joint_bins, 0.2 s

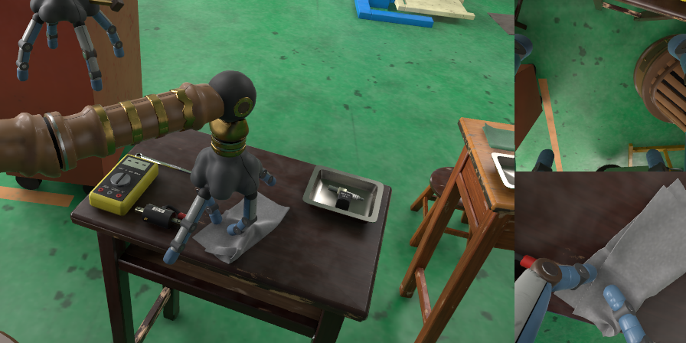R joints -21 17 29 77 -10 -91 72, 660 -255 769, 1 -3 -100, 18 -98 3, 20, tips 0 -19 179, 146 0 157, 0 20 179, -144 0 159. L joints -8 9 6 106 -1 -115 92, 588 216 921, 0 0 -100, 0 -100 0, 195, tips 0 110 179, 110 0 179, 0 -110 179, -110 0 179. Torso joints 523. Camera 212 -771 1460, 55 55 -63, 76 -65 10

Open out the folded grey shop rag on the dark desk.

130 130 129 126 128 128 125 44 128 123 128 128 128 128 128 132 128 128 128 128 128 128 128 128 128 128 128 255 128 128 128 128 128 128 128 128 128 128 128 128 128
